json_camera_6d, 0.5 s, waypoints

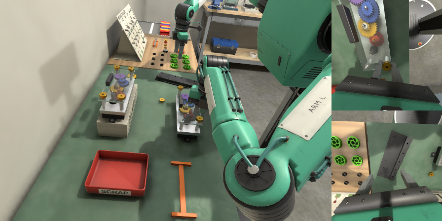R 68 -316 1052, -11 78 61, 19 62 -76, 80. L 127 30 715, -10 78 61, 94 28 -20, 25. Base. Camera 552, 10 -78 -62
{"right": {"position": [0.068, -0.316, 1.052], "rotation": [0.976, -0.034, 0.214, 0.188, 0.623, -0.759], "gripper": 0.080}, "left": {"position": [0.127, 0.030, 0.715], "rotation": [0.332, -0.554, 0.763, 0.938, 0.283, -0.202], "gripper": 0.025}, "base": [0.000, 0.000, 0.000]}

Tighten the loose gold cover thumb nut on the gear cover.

{"right": {"position": [0.068, -0.316, 1.053], "rotation": [0.976, -0.034, 0.213, 0.188, 0.623, -0.759], "gripper": 0.080}, "left": {"position": [0.127, 0.030, 0.715], "rotation": [0.860, -0.235, 0.453, 0.498, 0.580, -0.645], "gripper": 0.021}, "base": [0.000, 0.000, 0.000]}
